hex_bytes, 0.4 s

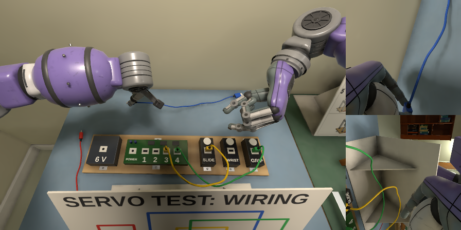R 133 307 179, -82 57 -7, 9 0 -100, 14, tips 15 27 124, 15 67 125, 6 43 74, -10 40 66. L -137 440 324, -53 84 -8, -32 -28 -91, 5, tips 15 -33 124, 16 -61 126, 7 -45 63, -10 -43 57. Base. Head 0 59. Camera 1340, 0 86 52, 100 0 0

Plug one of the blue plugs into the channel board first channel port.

800800800800800800DAB8008008008008008008008008008008008008D396A7638399F6AEEFFF8007FF8028088098008008008008007EA7EE800800800800800
